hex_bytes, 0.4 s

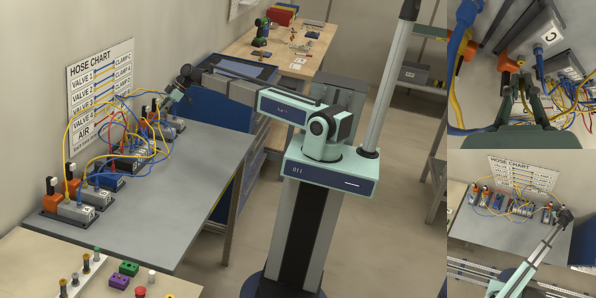R -189 900 2028, -52 81 -27, 46 0 -89, 11. Base. Camera 1020, 6 46 88, 99 -12 0

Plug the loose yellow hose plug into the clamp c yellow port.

80D80083F800800800FFF800800800
